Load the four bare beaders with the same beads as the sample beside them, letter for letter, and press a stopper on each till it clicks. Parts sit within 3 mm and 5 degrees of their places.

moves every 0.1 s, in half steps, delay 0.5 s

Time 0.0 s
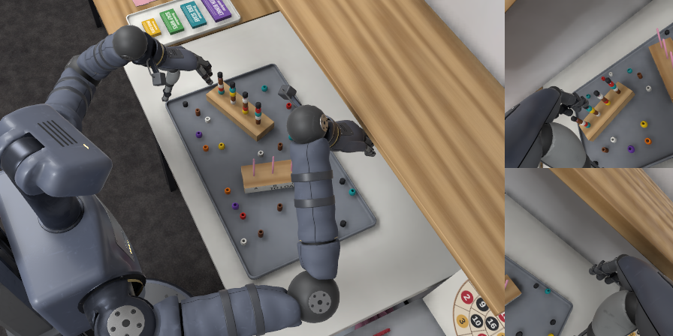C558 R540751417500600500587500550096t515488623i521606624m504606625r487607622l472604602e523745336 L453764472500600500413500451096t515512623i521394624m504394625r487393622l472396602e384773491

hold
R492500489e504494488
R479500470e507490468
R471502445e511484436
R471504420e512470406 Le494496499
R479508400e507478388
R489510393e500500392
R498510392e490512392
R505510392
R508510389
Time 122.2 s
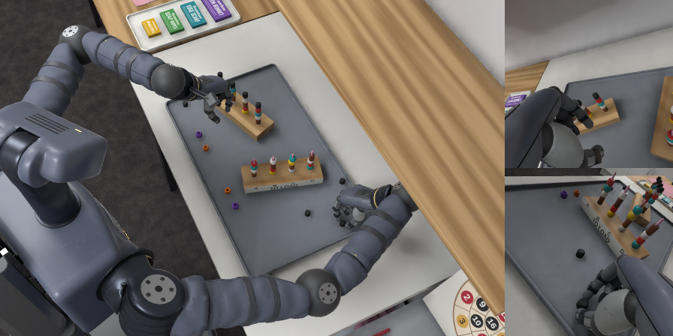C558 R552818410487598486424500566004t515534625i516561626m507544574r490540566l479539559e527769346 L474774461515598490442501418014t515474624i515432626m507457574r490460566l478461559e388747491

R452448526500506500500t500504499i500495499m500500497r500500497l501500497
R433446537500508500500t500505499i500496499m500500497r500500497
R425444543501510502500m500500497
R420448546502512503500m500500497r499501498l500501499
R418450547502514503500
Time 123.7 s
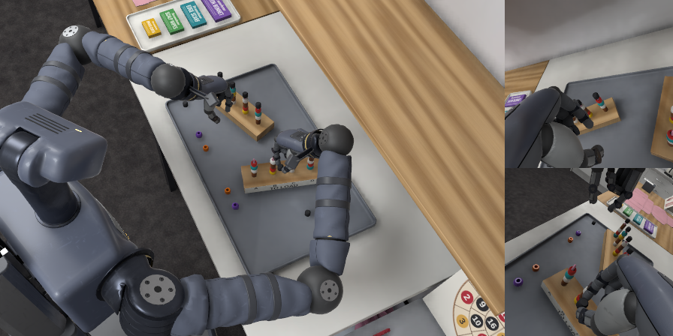C558 R507788436483598491441498580003t515534625i516560625m507544565r490541558l479541553e527767348 L474774461515598490442501418014t515474624i515432626m507457574r490460566l478461559e388747491

hold
hold
R497508495i501494498
R493516490t500506498
R494520492t500507498i501492498
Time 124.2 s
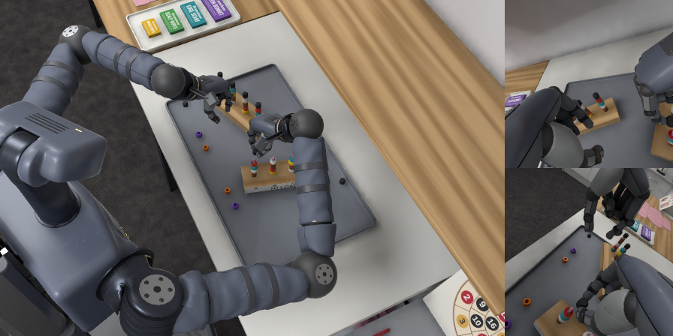C558 R496786442482598492443497582003t515535625i515560626m507544566r490542559l478540553e525767354 L474774461515598490442501418014t515474624i515432626m507457574r490460566l478461559e388747491

R498520497t500508498i501493498m500500499
R500518500r500500499
R500514500l501501499
R500512500
R500514500
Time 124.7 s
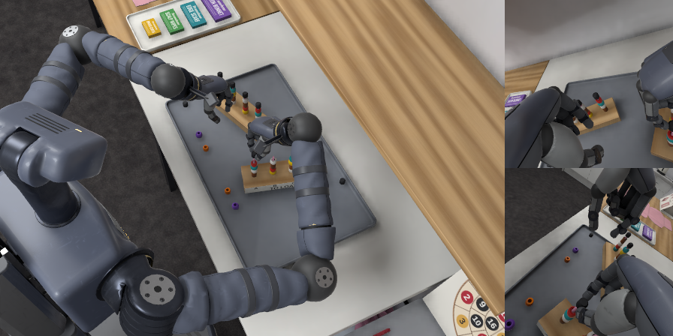C558 R495788441482598492443497582003t515535625i516560625m507544566r490542559l478540553e525769352 L474774461515598490442501418014t515474624i515432626m507457574r490460566l478461559e388747491

R500512500
R500510500
R500512500t501509497i501492497
R500512500t501510497i501490497m500500499r500501499l500500499
Rt502512496i502490497m500501498
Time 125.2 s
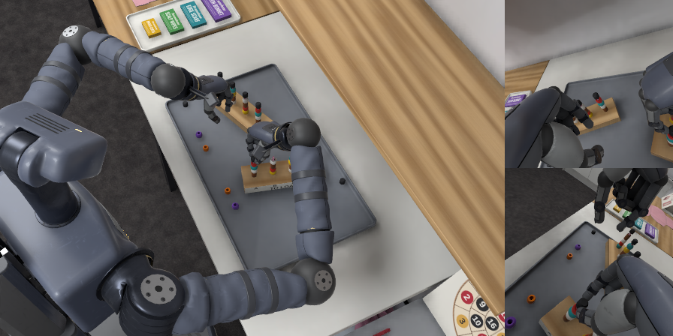C558 R495792441482598492443496582002t515535625i516560625m507544565r490542558l479541553e525771352 L474774461515598490442501418014t515474624i515432626m507457574r490460566l478461559e388747491

Rt502513496i502489497r499501498
R502502499t501515495i502487495
R502496499t502515495i502486495l500501499
R500494500
R500494500m500500499
hold
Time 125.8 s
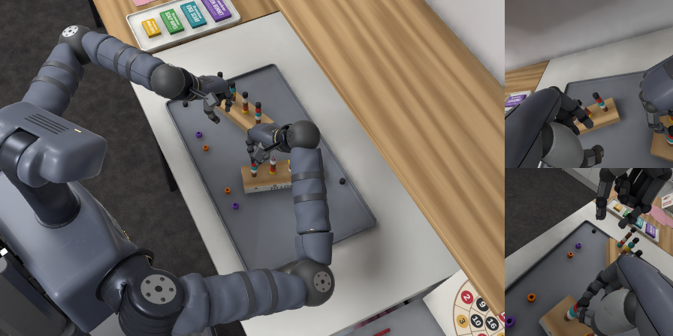C558 R495794441482598492443496582002t515535624i516559625m507545564r490543557l479541552e525771351 L474774461516598490442501418014t515474624i515432626m507457574r490460566l478461559e388747491

R500494500
hold
hold
R499496498
Rt502511497i502490497
R499498498t501504499i501496499
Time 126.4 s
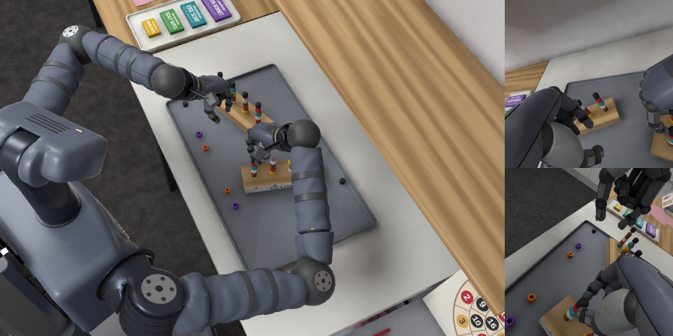C558 R495793441482598492443497582002t515535624i516559625m507545563r489543556l478542551e525771352 L474774461515598490442501418014t515474624i515432626m507457574r490460566l478461559e388747491

R499500498t500499500i500501500
R500500500t500498500i499502500
R500500500t500497500i499503500
Rt500496500i499504500
Rt501493500i500506500m500499505r500498503l501498502
Rt501495500i500504500m500499504r501497504l501497504
Rm499499508r500498506l500499504
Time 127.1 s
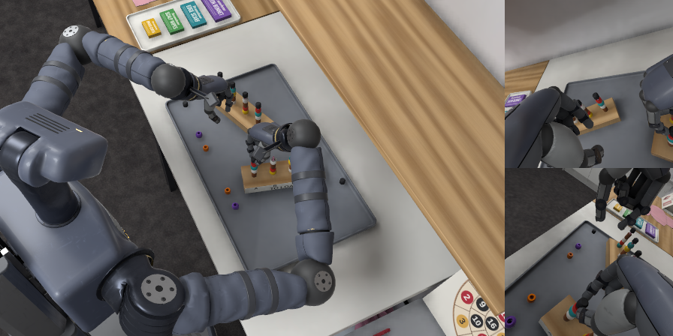C558 R495793441482598492443496582004t514534625i516560626m507545563r489543556l478542551e525771352 L474774461515598490442501418014t515474624i515432626m507457574r490460566l478461559e388747491

R500496500m499500504r500499503l500499503
R502476499500502500500m499501504r500500502
R505452497m500500502r500500502l500500502
R519440485500504500500m500500502l500500502
R537444472500506500500m500500502r500500502e518466477
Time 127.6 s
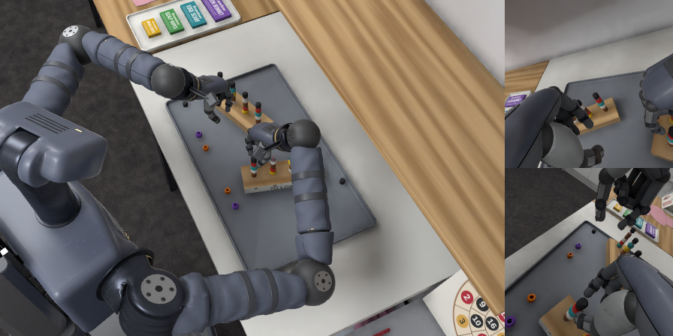C558 R495793441482598492443497582014t515527625i515567625m507544567r490541559l479540554e525771352 L474774461515598490442501418014t515474624i515432626m507457574r490460566l478461559e388747491

R560472460499508498500m500500502r500500502l501500502
R577506453497508500500m500500502r500500502
R584532456498510501500r500500502
R584546463500510500500l500500501
R583554472499510498500
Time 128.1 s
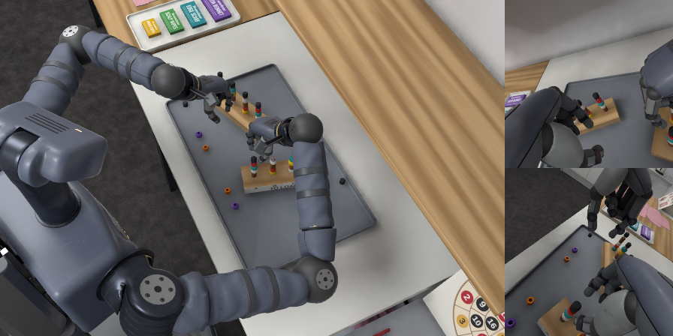C558 R497784440482598492445497583014t515526625i515567626m506544572r490540563l478540557e526767351 L474774461515598490442501418014t515474624i515432626m507457574r490460566l478461559e388747491

R583558479497510500500
R584560488497512500500
R585560499499512498500
R584556515499510498500
R581550532499508498500
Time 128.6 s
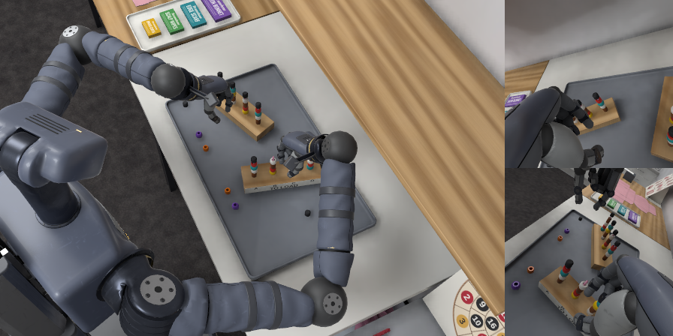C558 R516786429482598493452497588014t515526625i515567626m506544574r490540566l479540559e529766339 L474774461515598490442501418014t515474624i515432626m507457574r490460566l478461559e388747491

R574540551499508498500
R565528562500508497500
R546514558499506496500
R528504547
R513498525500502497500
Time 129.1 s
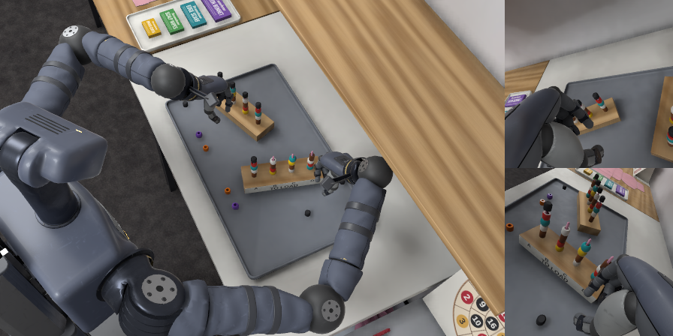C558 R541804428481598493462499592014t515526625i515567626m506544574r490540566l478539559e528769342 L474774461515598490442501418014t515474624i515432626m507457574r490460566l478461559e388747491

hold
hold
R500500500
R498504501
R496516501
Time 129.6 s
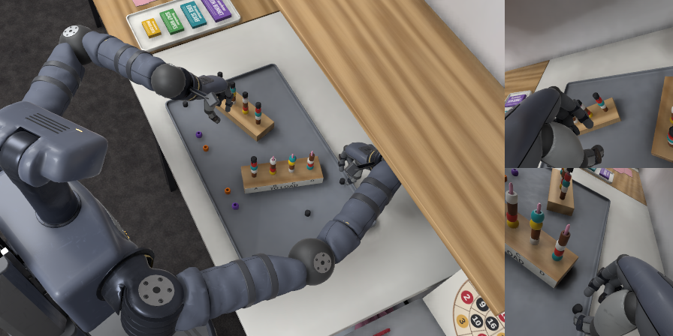C558 R554809441481598493466500594014t515526625i515567626m506544574r490540566l478539559e523762363 L474774461515598490442501418014t515474624i515432626m507457574r490460566l478461559e388747491

R493532497
R496538498
R499536498t500505500i500496500
R498526501t500506500i500495500
R500514500t500506500i500495500
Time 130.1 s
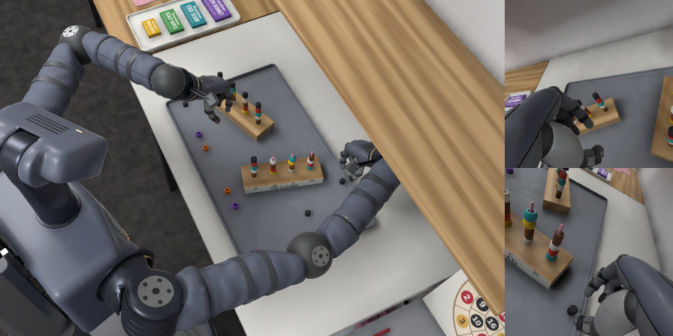C558 R554810441482598494467500594014t515526625i515567626m506544574r490540566l478539559e523763363 L474774461515598490442501418014t515474624i515432626m507457574r490460566l478461559e388747491

R500504500t500506500i500494500
Rt500505500i501494500
Rt500506500i501494500
Rt500504499i500496499
R500500500t501508497i501493497m500500499r500500499l501500499
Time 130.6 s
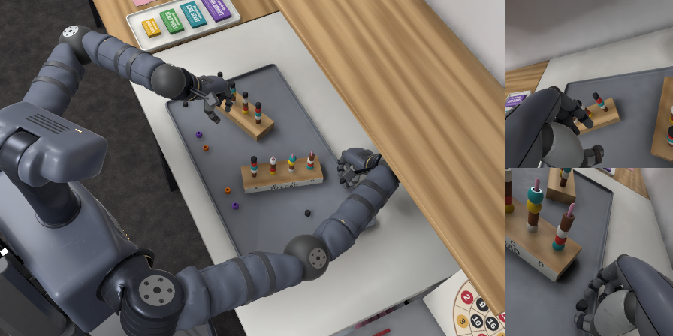C558 R554818441482598494467500594008t515531625i516563626m506544574r490540566l478539559e522766364 L474774461515598490442501418014t515474624i515432626m507457574r490460566l478461559e388747491

R499488498t501513495i502489495m500500497r500500497l501500497
R494472495t501511496i502490496e515492480
R478462479500498500500t500507498i501494498m500500497r500500497
R457458459500496500500t500505499i500495499m500500497r500500497l500500498
R437450451501492502500t500506498m500500497l500500498
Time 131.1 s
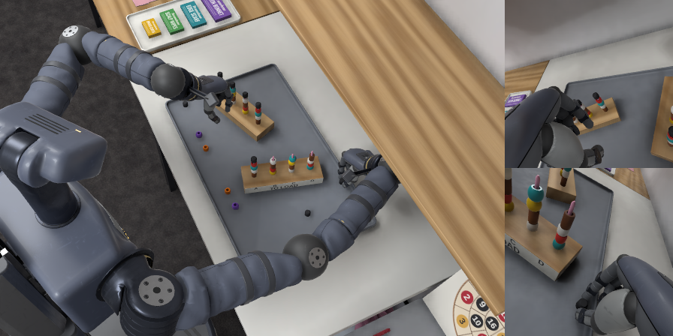C558 R554818441482598494467500594003t515533625i516559626m506544574r490540566l478539559e522766363 L474774461515598490442501418014t515474624i515432626m507457574r490460566l478461559e388747491

R425440455501490502500t501507498i501493498m500500497r500500497l500500498
R417434468501490502500t501509497i501491497m500500497l500501498
R411432484502490503500t501509497i502490496m500500497r500501497l500501498
R411434506502490503500t501511497i502489497m500500497l500501498
R412438525502490503500t501512496i502489496m500500497r500501498l500501498e504482519
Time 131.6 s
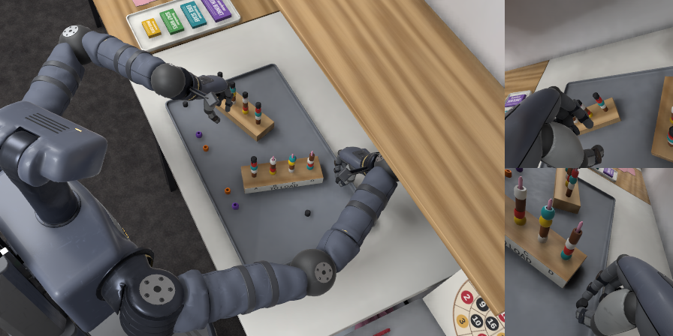C558 R547810435483598494465500594003t515534625i516560626m506544570r490540562l479540556e527768348 L474774461515598490442501418014t515474624i515432626m507457574r490460566l478461559e388747491

R416448544501490502500r500501498
R422462557501490502500t501508498i501492498m500501498l500501499
R441478556t500505499i500495499m500501500r500502500
R462490544501496502500t501505499m500500502r500501501l501499501
R480498524r500500502l501499502
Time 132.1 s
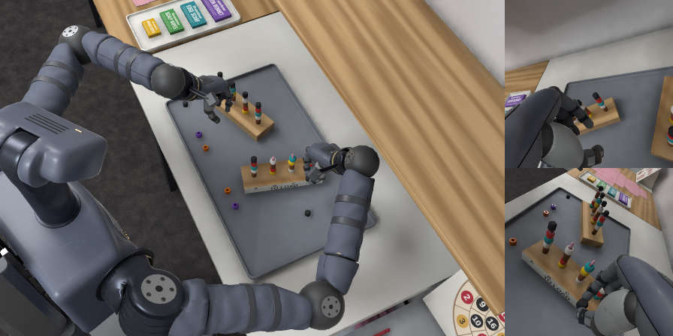C558 R524793431483598494456498590002t515534624i516559626m506544565r490541558l478541552e529767341 L474774461515598490442501418014t515474624i515432626m507457574r490460566l478461559e388747491

Ri501494498m500499503
hold
hold
R495508496t500507498i501494498l500500501
R493516493
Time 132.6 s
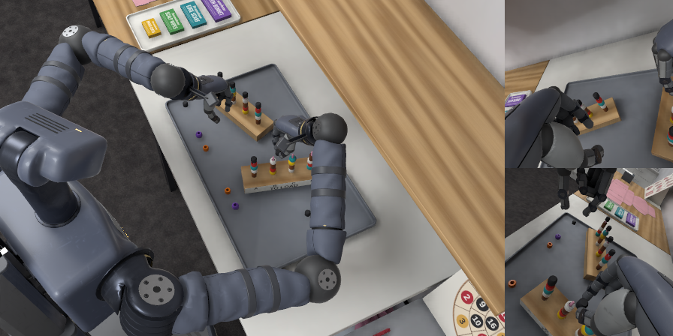C558 R509786444482598493451497587003t515534625i516560626m507545564r490542557l478541552e526765353 L474774461515598490442501418014t515474624i515432626m507457574r490460566l478461559e388747491

R495520493i501493498m500500499
R498520497l500500499
R497516500
R498514501
R500514500
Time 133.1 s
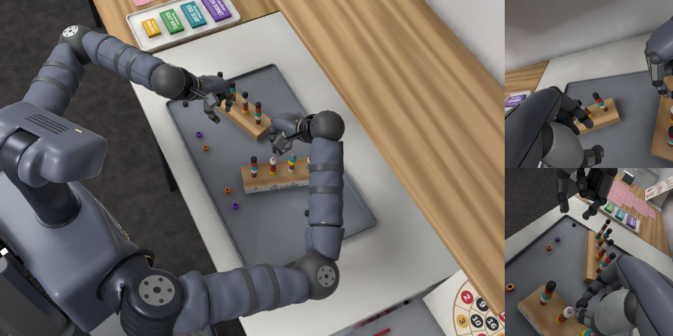C558 R508787443482598494451496587003t516534625i516559626m507544567r490542559l479541553e526766352 L474774461515598490442501418014t515474624i515432626m507457574r490460566l478461559e388747491

R500514500
R500512500
R500510500
R500510500t501508498i501492498m500500499r499501499
R500510500t501510497i502490497m500501498r499501498l500501499
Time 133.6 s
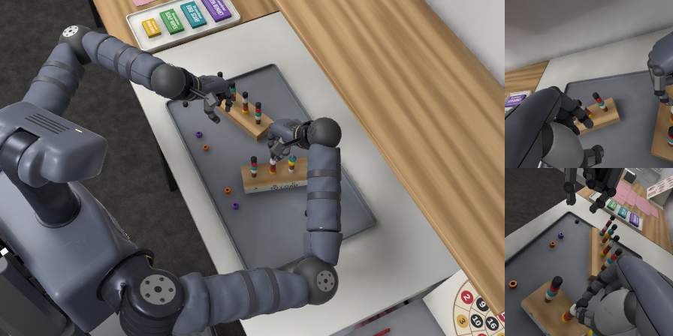C558 R507791443482598494451496587003t515534624i516559626m507544566r490542559l478541553e526769351 L474774461515598490442501418014t515474624i515432626m507457574r490460566l478461559e388747491

Rt501511497i502489497
Rt501513496i502488496m500501498l500501499
R500502500t501514496i502487495
R500496500t501514495r500500499
R500494500i502486495
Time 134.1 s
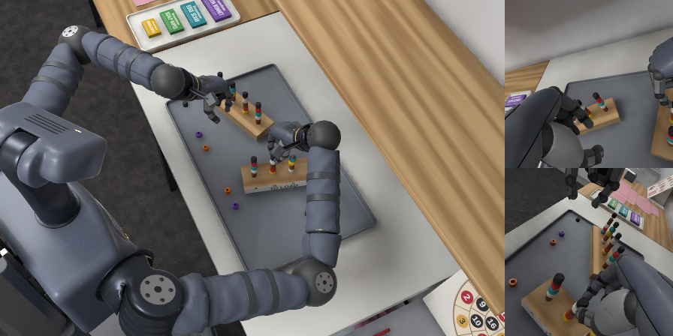C558 R507793443482598494451496587002t516534624i516559625m507544566r490542558l478541553e526769351 L474774461516598490442501418014t515474624i515432626m507457574r490460566l478461559e388747491

R500492500l500500499
Rr500501499
hold
hold
R500498500t500507498i501493498
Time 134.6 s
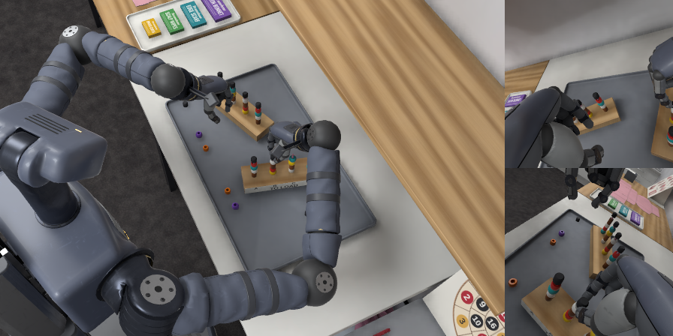C558 R507793443482598494451496587002t516535624i516559625m507545563r490543556l478542552e526769351 L474774461515598490442501418014t515474624i515432626m507457574r490460566l478461559e388747491

R499500498t500501500i500500501r500499500
Rt500498500i500501500
Rt500497500i500502500
Rt500496500i499503499
Rt500494500i499507499m500500502r500499502l500499501
Ri500506499m500498506r500499503l501497503
Ri500504500m500499504r500498507l501499504
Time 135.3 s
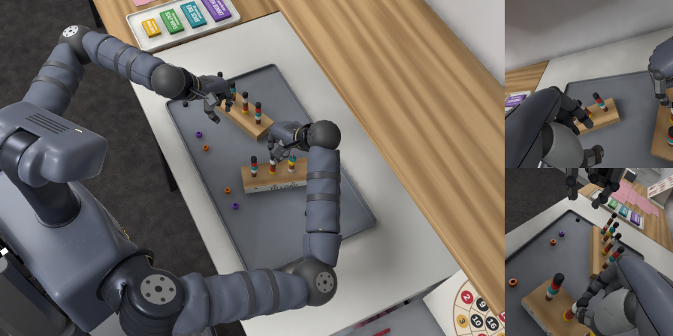C558 R507793443482598494451496587004t515534624i515561627m507545563r490543556l478542551e526769351 L474774461515598490442501418014t515474624i515432626m507457574r490460566l478461559e388747491

R500496500i500501500m500499507r500499506l501498504 L498500504
R499478498l501499505 L487506519
R499458491i500499500m499500505r500500502 L472514537
R493450466r500500502l500501503 L457528554
R489454435m500500502r500500502l500500502 L451542566e407514504
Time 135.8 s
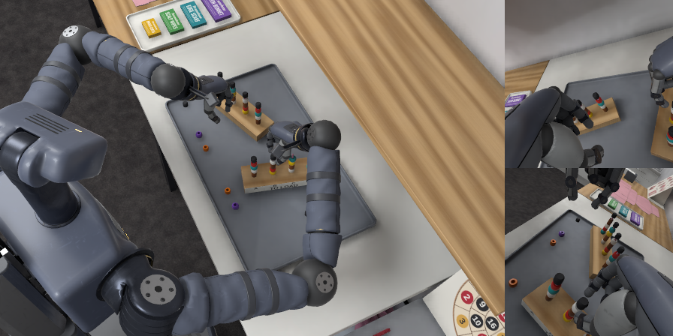C558 R507793443482598494451496587013t515527624i515567625m507544567r490541559l478540553e526769351 L474774461515598490442501418014t515474624i515432626m507457574r490460566l478461559e388747491

R487464412m500500502r500500502 L449552570
R485472401e516490411 L449556567
R484480397 L451560566498500501500
R484482397498500501500 L452560568
R484486397 L450560569499500498500
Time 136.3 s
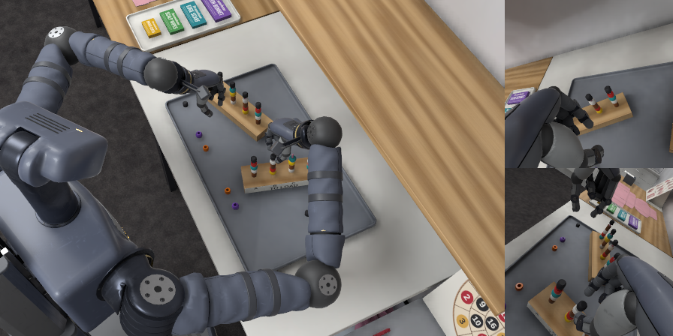C558 R506783436482598494451496587014t515527624i515567626m506543573r490540565l478539559e528766345 L466780472515598490442501418014t515474624i515432626m507457574r490460566l478461559e373750492

R483488395 L451560566
R483490395 L453558565
R484490394 L455554561
R484492394 L463542548
R483494395 L474528533
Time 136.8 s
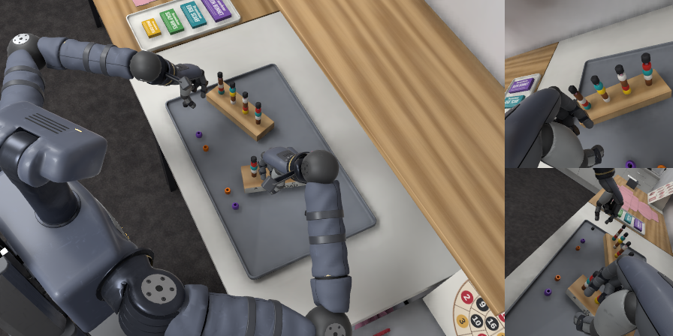C558 R502777409482598494451496587013t515527624i515567625m506543574r490540566l478539560e530764320 L453796490515598489442500419014t515474624i515432626m507457574r490460566l478461559e351753488

R483494395 L487512516
R486496395
R487496404 L500500500
R487496422e411392418 L500500500
R492498454
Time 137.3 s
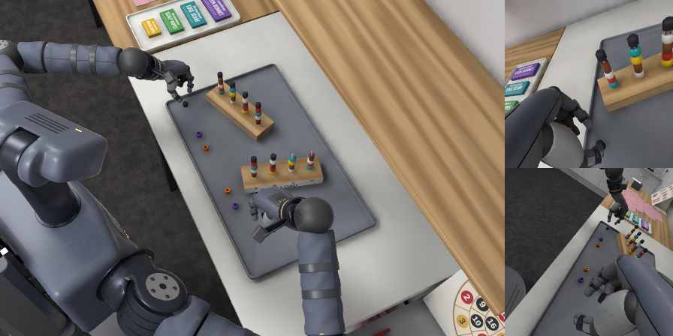C558 R497775381482598494451496587013t515527624i515567625m506543574r490540566l478539560e522755289 L443809505516598489442500419014t515474624i515432626m507457574r490460566l478461559e340754484

hold
hold
hold
hold
hold
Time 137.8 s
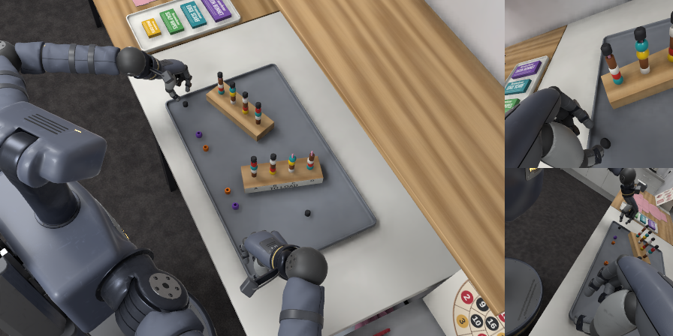C558 R493774359482598494451496587013t515527624i515567625m506543574r490540566l478539560e502729265 L442809505516598489442500419014t515474624i515432626m507457574r490460566l478461559e339754484

R499500498
L500500500
hold
hold
L502516496
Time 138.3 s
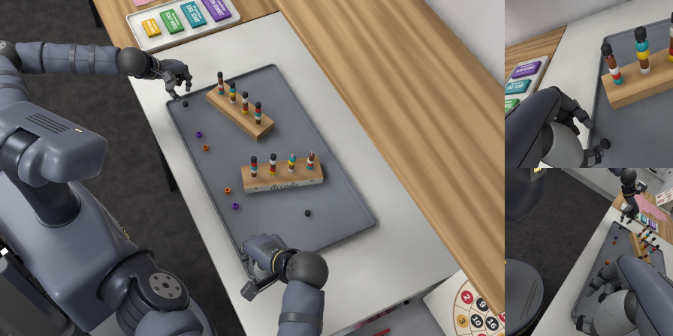C558 R494774358482598494451496587013t515527624i515567625m506543574r490540566l478539560e502729265 L442809505516598489442500419014t515474624i515432626m507457574r490460566l478461559e339754484

L504532495
L505540497
L502536499t500497501i500505500
L500526500t500496501i500506500e504500502
L500514500t500496500i500506500
L501504502t500494500i501506500
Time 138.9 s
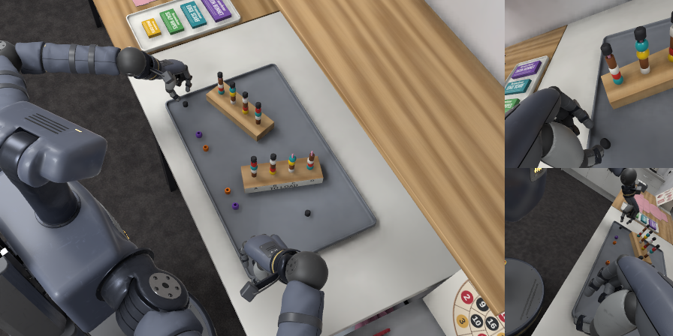C558 R494774358482598494451496587013t515527624i515567625m506543574r490540566l478539560e502728265 L442811505516598489442500419014t515474624i515432626m507457574r490460566l478461559e340755484

Lt500494500i501506500
Lt500495500i501506500
L499500498t500498499i500504499
L499498498t501493497i501507497m500500499r500500499l501500499
L500486500t501489496i502511495m500500497r500500497l501500497
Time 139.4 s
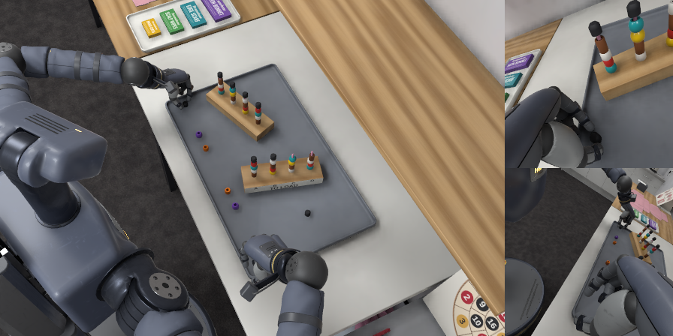C558 R494774358482598494451496587013t515527624i515567625m506543574r490540566l478539560e502729265 L443818505516598489442500419008t515470625i515438626m507457574r490460566l478461559e341756485

L505472497t501487496i502511496
L528462478m500500497r500500497
L553460458m500500497r500500497l501500498
L573460444m500500497l501499498
L580460439t502489497m500500497r500500497l500500498
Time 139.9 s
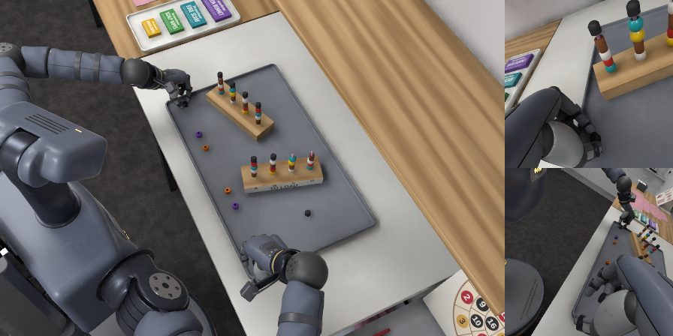C558 R494774358482598494451496587013t515527624i515567625m506543574r490540566l478539560e502729265 L443818504516598489442500419003t515468624i516442626m507457574r490460565l479461559e341756485

L582462436502500499500m500500497r500500497l500500498
L582462433e595506514
L582464433m500500497r500499498l500499498e602500509
L583464434e609500502
L583466434502500499500e607500496
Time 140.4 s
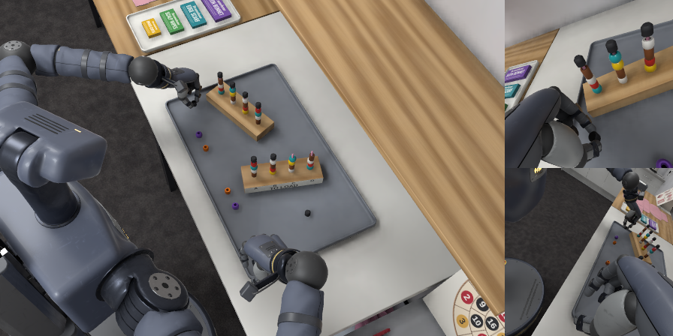C558 R494774358482598494451497587013t515527624i515567625m506543574r490540566l478539560e502729265 L453809497516598489442500419003t515467624i516442626m507457569r490460561l479461555e349757487

L583464434m500499498r499499498l500499499
L582466433
L585468433
L585470433502500499500r500498499l500499499e604486467
L585470433e597482461
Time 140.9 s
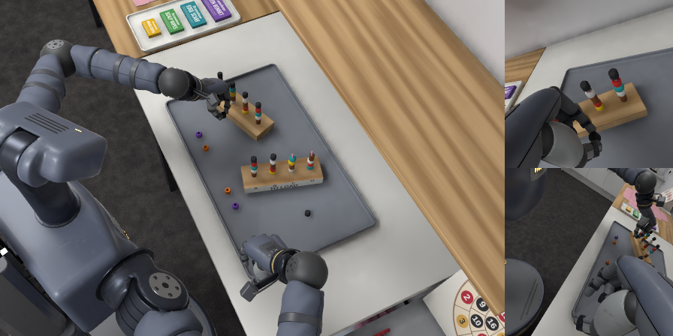C558 R494774358482598494451497587013t515527624i515567625m506543574r490540566l478539560e502729265 L477798477516598490442501418003t515467624i516442625m507456565r490459558l479460552e381759490

L583472434502500499500e597478454
L577476436
L562486449
L542496466
R498500501 L520500483
